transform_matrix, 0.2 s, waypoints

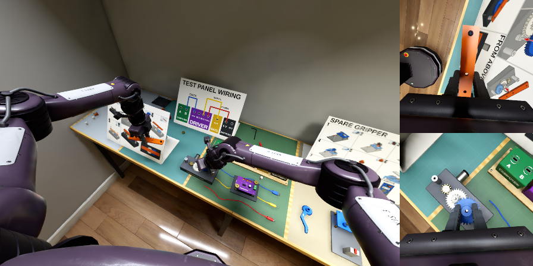R 534 75 101, 37 25 -89, 55 -84 0, 21. L 560 374 183, 0 0 -100, 100 -1 0, 25. Base. Camera 135 19 779, 65 14 -75, 20 -98 0
right matrix: 0.750 0.545 0.375 0.534 0.485 -0.838 0.249 0.075 0.450 -0.004 -0.893 0.101; gripper: 0.021
left matrix: 0.005 1.000 0.001 0.560 1.000 -0.005 -0.003 0.374 -0.003 0.001 -1.000 0.183; gripper: 0.025
base: 0.000 0.000 0.000

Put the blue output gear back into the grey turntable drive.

right matrix: 0.750 0.545 0.375 0.533 0.485 -0.838 0.248 0.075 0.449 -0.004 -0.893 0.091; gripper: 0.000
left matrix: 0.006 1.000 0.003 0.560 1.000 -0.006 0.000 0.374 0.001 0.003 -1.000 0.183; gripper: 0.000
